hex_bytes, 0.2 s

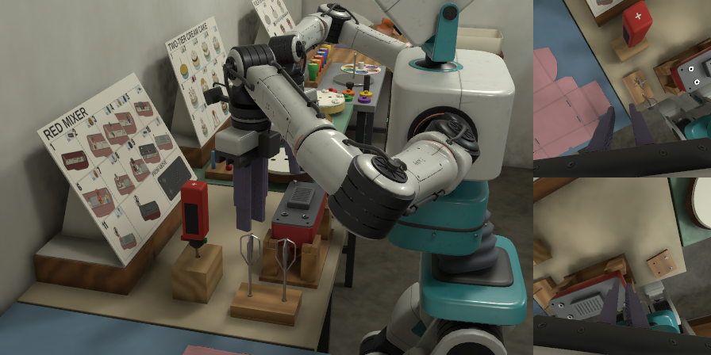R 78 566 1311, 14 98 -13, 69 0 72, 14. L -20 502 945, 0 100 0, 55 0 83, 30. Base. Camera 1549, 1 41 91, 100 -1 0

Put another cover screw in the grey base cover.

8979CC7BF81086F840DA4800800800800800800C42800800800
